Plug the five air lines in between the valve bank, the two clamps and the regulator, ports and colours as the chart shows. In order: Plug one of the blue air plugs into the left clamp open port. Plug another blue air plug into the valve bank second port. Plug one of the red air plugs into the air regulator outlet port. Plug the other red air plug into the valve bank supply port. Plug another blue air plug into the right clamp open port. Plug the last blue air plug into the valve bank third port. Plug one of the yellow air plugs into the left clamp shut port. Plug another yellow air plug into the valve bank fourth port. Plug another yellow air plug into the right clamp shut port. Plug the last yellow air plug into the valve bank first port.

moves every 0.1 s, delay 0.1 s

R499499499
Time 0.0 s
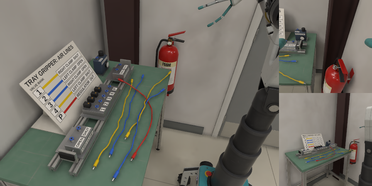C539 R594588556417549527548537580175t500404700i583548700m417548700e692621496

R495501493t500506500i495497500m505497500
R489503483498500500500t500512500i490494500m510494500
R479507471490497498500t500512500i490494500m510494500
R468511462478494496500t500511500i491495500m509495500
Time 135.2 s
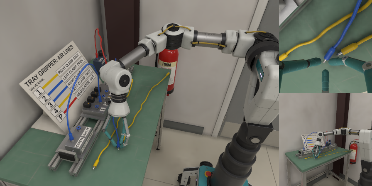C539 R482677387498596471599507516001t500491696i504502695m494503695e541594475

R489504497t500491503i511507504
R484501496t500497501
R484499496
R489495497
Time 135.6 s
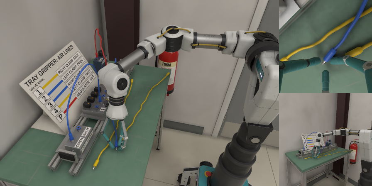C539 R478679386498596472599507516023t500482699i515509700m485509700e540596471

R496490500499501500500
R500488510494505500500
R501489519490510499500
R501493519490509499500
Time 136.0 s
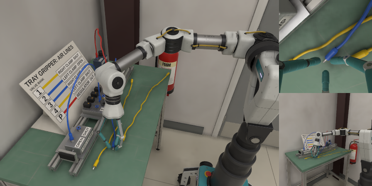C539 R476677386498595470599507515023t500482699i515509700m485509700e540596472

hold
hold
hold
hold
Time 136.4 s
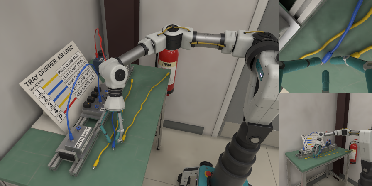C539 R476675391496593462600507506023t500482699i515509700m485509700e542597481

hold
R501506499500502500500
R501512499500503500500
R501519499500504500500
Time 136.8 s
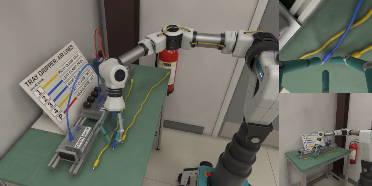C539 R476676391496593462600507505023t500482699i515509700m485509700e542598481

R501520499
R501518499
R501514499
R500512498i507502503
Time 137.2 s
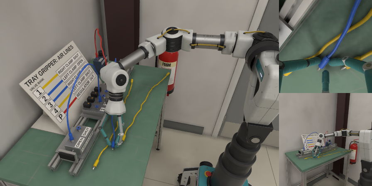C539 R476681391494592462600507502019t500482699i509507696m485509700e542600481

R500510498501500500500i510503505
Ri512504506
R501510498i515504506
Ri517505507
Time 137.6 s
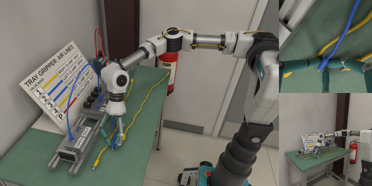C539 R476681391494592462600508502017t500483699i507507696m485509700e542600481

Rt500499501i519505507
Ri506500505m504497500
Ri504500504
Rm504497500
Rt500499500i503499503m505497500
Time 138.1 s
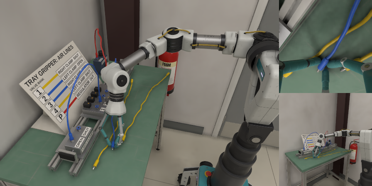C539 R476681391494592462600508502014t500483699i506506696m488507700e542600481

Ri503499503
Ri503499503m505497500
Rt500498501i503499503m500500499
Ri503499503
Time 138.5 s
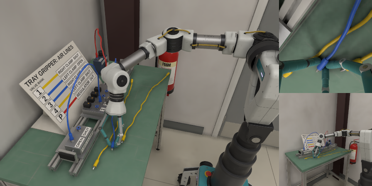C539 R476681391493592462600508502010t500483698i504505696m491505700e542600481

Rt500498501i502498503
hold
Ri502498503
Ri501498502
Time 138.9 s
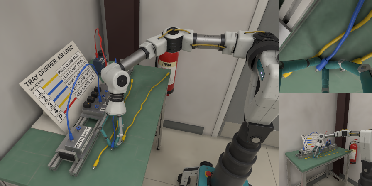C539 R476681391493592462600508502010t500482699i502504697m490505699e542600481

Ri501497502m500501500
Ri505499502
Rt500509497i492491496m514492494
Rt500521492i478484487m528484486
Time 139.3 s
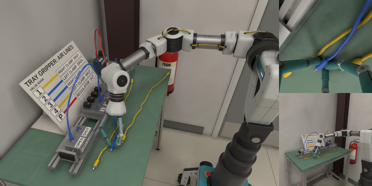C539 R476681391493592462600508502010t500482698i501504697m490506699e542601481

Rt500529488i468478480m537479479
Ri469478480
Rt500527490
hold
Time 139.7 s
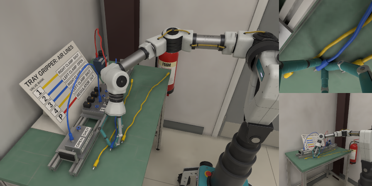C539 R476682391493592462600508502006t500485697i499505696m492503698e542601481

hold
R503497503502498500500
R504485508504495503500
R504467520509488509500e505465515
R504449532513480517500t500524492i474480484m532484483e510450525
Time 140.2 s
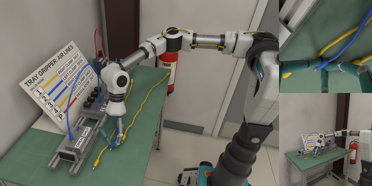C539 R476680392493593464599510505007t500485697i498505696m492503698e542597483

R506441543517475522500t500518495i481484489m525488488
R507442550520473524500t500519494i479483488m527486487
R506446553522472525500t500520493
R505451552523472525500t500523491i475481485m531484484
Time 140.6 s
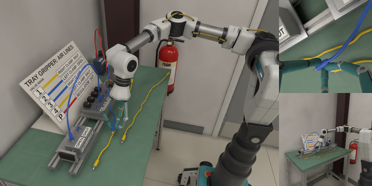C539 R476664405479595476591528530007t500484698i499505697m492503698e546582491

R503459548525473525500t500526490i472479482m534482481
R502467544527474524500t500527489i470478481m536482480
R500477539530476522500
R498485534532477521500e516464500
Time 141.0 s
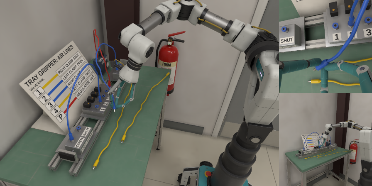C539 R476650423457590491566538564007t500484697i498504697m492502698e555566501

R495495530534479520500
R491503527535481519500t500524491i475480484m533484483
R487510526536483519500t500527489i471478480m536482479
R483514528537485519500t500524491i475480484m533484483
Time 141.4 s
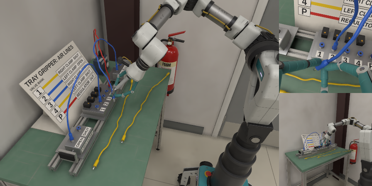C539 R472647437435575511537518591007t500484697i498504696m492502698e559554498

R479515532537488521500t500527489i471478480m536482479
R475515536535491521500
R474514532528493518500
R475513525520496514500i472478481e484517480
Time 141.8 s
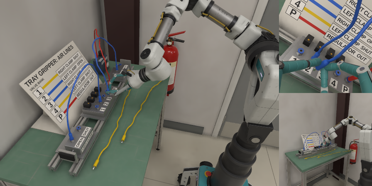C539 R465650447419553525524490597007t500485697i498504696m491502698e555554490

R483509515511498508500
Rt500524491i475480484m533484482
R498501501502500501500t500518494i482484489m526488488
hold
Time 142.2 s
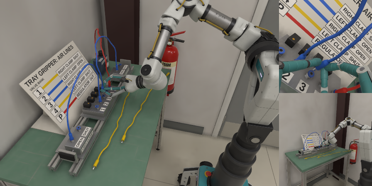C539 R458652454413539530522476595007t500485697i498505696m491502698e551558485

hold
R501499499
hold
hold
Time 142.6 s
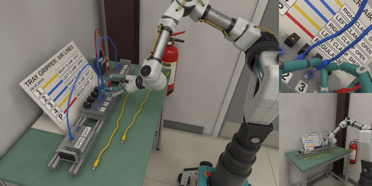C539 R458653454413538530522475594007t500484698i498505696m491502698e551558485

R501499500
hold
hold
hold
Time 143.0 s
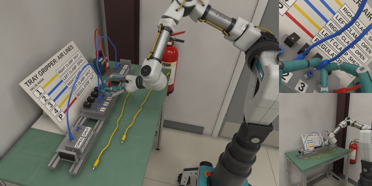C539 R458653455413538530522475594007t500484698i498505696m491502698e551558485

hold
R502500498502500498500
R503501497503500496500
R502503497504500496500
R502504497
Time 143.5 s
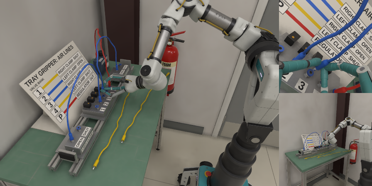C539 R458653455414540531521473594007t500484698i498505696m491502698e551558484

R501506498
R501506498
R501507499
R501508499
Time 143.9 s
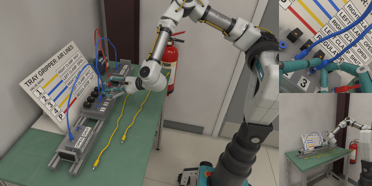C539 R458655454414541532521471593007t500484698i498505696m491502698e550559483

R501509499
R501509499
R501508499t500521492i477481486m529485485
R501506500500500499500t500524491i474479483m533483482
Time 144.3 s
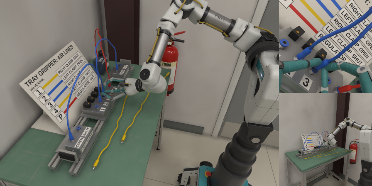C539 R458657454414540532521471593007t500484697i499505697m492503698e550561483

Rt500527489i470477480m536481479
hold
hold
hold
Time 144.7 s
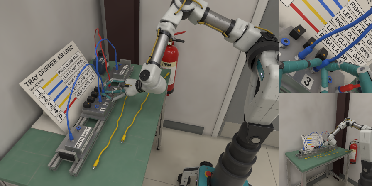C539 R459658454414540532521471593006t500485697i498505697m492503698e549561483

R500505499
R500507499
R500509500
R501511500
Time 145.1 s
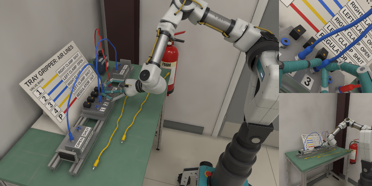C539 R458658454414540532521471593006t500486697i499505697m492503698e549562483

R501512500
R501512500
hold
R501507500
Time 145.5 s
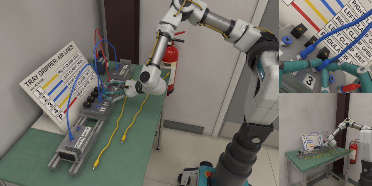C539 R458660454414540532521471593006t500486696i499506697m493503698e549563483

R501502500
R500498499
R500495499
R500495498
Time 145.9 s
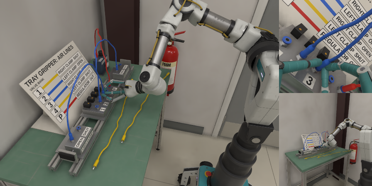C539 R458660454414540532521471593006t500486697i498505697m492503698e549563483

R501497499
R501500499t500519494i480482487m528486486
Rt500520493i478481486m529485485
Rt500523491i475479483m533483482
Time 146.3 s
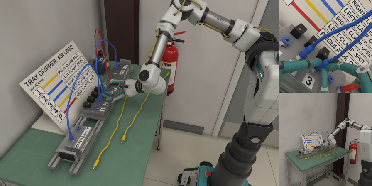C539 R458659454415541532521471593007t500485697i498505696m492503698e549562483

Rt500517494i482483489m526488487
hold
Rt500519494i480482488m528486486
Rt500522492i476480485m531484483
Rt500511496i488490493m516492493
Rt500500499i500500501m500500501
Rt500499500i501500500m499501500
Rt500499500i501500500m499501500
Rt500498500i502500499m499500499
Rt500497500i502500500m499501499
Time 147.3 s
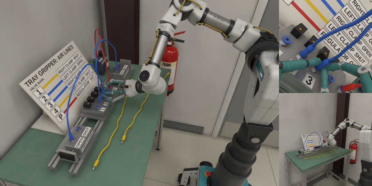C539 R458660454415541532521471593012t500482697i500507697m489504699e549562483

Rt500492501i512503501m493505500
Rt500493502i521505502m493506500
Rt500496502i523505502m495505501
Rt500501501i510502501
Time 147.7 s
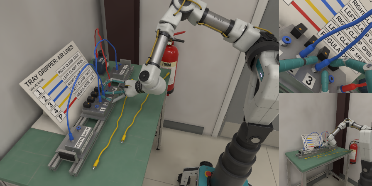C539 R458660454415541532521471593030t500475699i515511698m482509699e549562483

R506496497t500503500i500500501
R516492493t500504500e503491498
R522488488496502497500t500502500i497499500
R523486482487506492500
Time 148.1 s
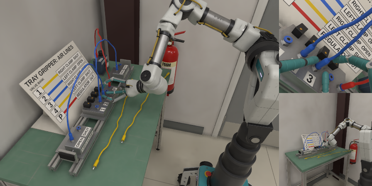C539 R461658453415541532521471593032t500478699i520512700m482510700e549561483

R517487477478510486500
R509489474471514481500
R503492471468516478500
R498494468467518476500
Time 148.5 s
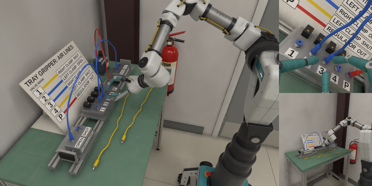C539 R467656446426561529529490595030t500478699i519511699m482511700e552557487

R496496464467519476500
R494498461468521477500
R494500456470524478500
R495502450471527480500
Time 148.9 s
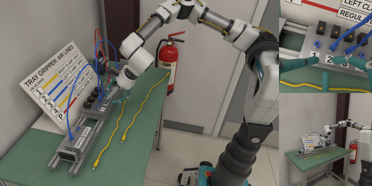C539 R467657434451586516550513585030t500478699i519511699m482511700e552563491

R495503443473530482500
R496505437475533485500
R496506431477535487500
R497508426478537490500
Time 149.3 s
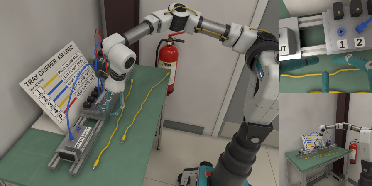C539 R467659412475597499583522552030t500478699i519511699m482511700e543576478

R496510424479538492500e487524451
R494512422478538492500e490527452
R491515425477537492500e491530453
R489519429475535491500
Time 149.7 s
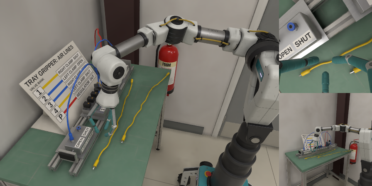C539 R465663390482597486597520513030t500478699i519511699m482511700e540582466

R489523441477530492500
R492525456481523493500
R495522473488515496500
R498514487493508498500
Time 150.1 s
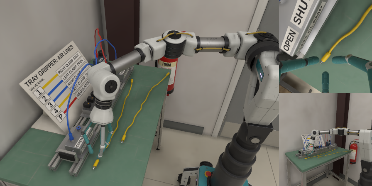C539 R462670370484594469597509477030t500478699i519511699m482511700e539593454

hold
hold
hold
R501508499t500502500i498498500m503499500
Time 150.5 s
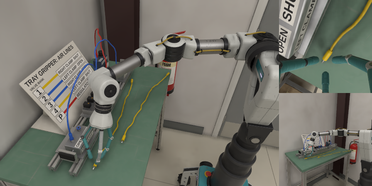C539 R462673368483592466596507472030t500478699i519511699m482511700e539597454

R500516498t500503500i496497499m505497499
R500524498t500513496i484490494m517490494
R500526499t500501500i499500500m501499500
R501522500t500508498i491495497m509495497
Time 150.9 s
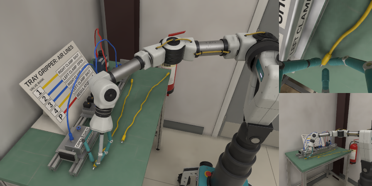C539 R461679367484592466596507472007t500487697i508505696m493504696e539601452

R501517500t500495502i508505503m491505503
R501512500t500497502i508503504
R501510499t500497502i512504505m491504503
Rt500497502i514505506m497502501
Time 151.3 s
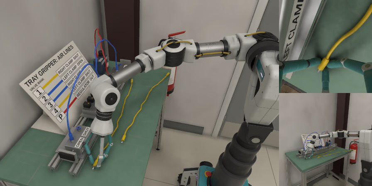C539 R461681367483592465596508472016t500484699i506506696m485509699e539603452

Ri516506506
Rt500496502i518506507m501500500
Ri520507508
Rt500498501i506501505m505497500
Ri504500504
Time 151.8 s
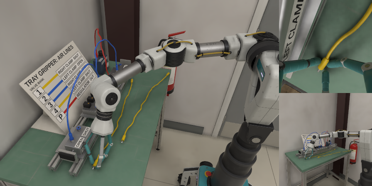C539 R461681367482592465596508472017t500483699i507505696m485509700e539603452

Rt500499500i503500504m505497500
Ri502500503m505497500
Ri502499503m505497499
Rt500498501i502499503m505497500
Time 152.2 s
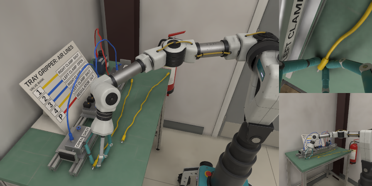C539 R461681367482592465596508472010t500482699i504505696m491506700e539603452

Rm500499500
Ri502499503
Ri501499503
Ri501498503
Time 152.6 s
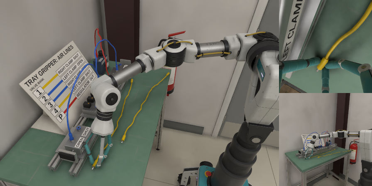C539 R461681367482592465596508472009t500482699i502504697m491505700e539603452

Ri501498502
Rt500503500i499496500m508496497
Rt500515495i486488492m523488489
Rt500526490i473481483m535480480
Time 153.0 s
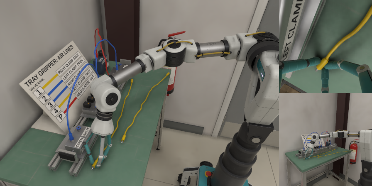C539 R461681367482592465596508472008t500482699i501504698m492504700e539603452

Rt500529488i468478480m539479477
hold
hold
R503497501502497500500
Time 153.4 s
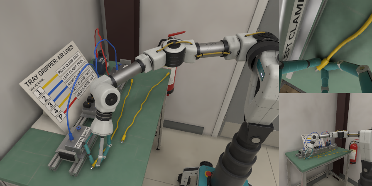C539 R461681367482592465596508472006t500484697i499504697m493503699e539603452

R503483502503494503500
R505463507506485510500
R506442511508477517500t500524491i474480484m535482481
R507435516511470522500t500519494i481484489m528486486
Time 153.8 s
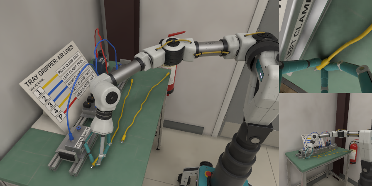C539 R461678368481592467597512478006t500484697i498504696m492502699e539600454

R506438520514467524500
R502447522516467526500
R499455523518468527500
R496465523520470527500
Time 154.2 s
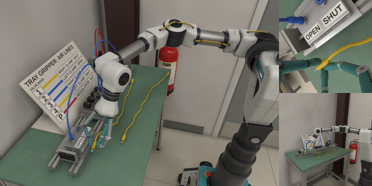C539 R462658375468590471591538516007t500484698i499504697m492502699e540583466

R494474523522471527500
R492483523524473526500
R490490522525474526500
R488496522527475526500
